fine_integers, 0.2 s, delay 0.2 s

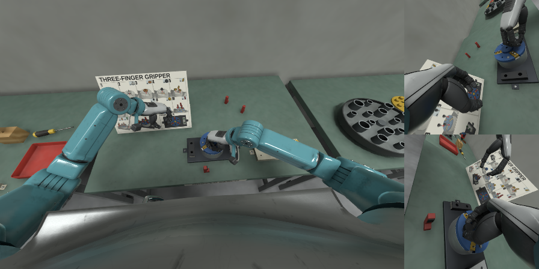R 362 -83 101, -1 0 -100, 67 75 -1, 14, tips 15 33 124, 24 63 125, 6 61 124. L 465 138 172, 0 0 -100, -64 76 0, 30, tips 15 -24 124, 24 -70 125, 6 -69 125. Base. Camera 95 -6 651, 53 -4 -85, -8 -100 0
36193,-8310,10053,-11164,-29275,58,1387,1527,3285,12387,2406,6254,12481,591,6091,12429,46548,13847,17165,-10778,29493,-69,3029,1533,-2407,12439,2387,-6954,12525,643,-6919,12496,0,0,0

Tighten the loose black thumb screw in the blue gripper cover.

36411,-8147,10061,-23045,-21201,71,0,1580,3726,12296,2349,6037,12437,595,5923,12406,46588,13887,17136,-10782,29494,-61,3029,1525,-2383,12444,2386,-6976,12530,641,-6972,12516,7,3,0
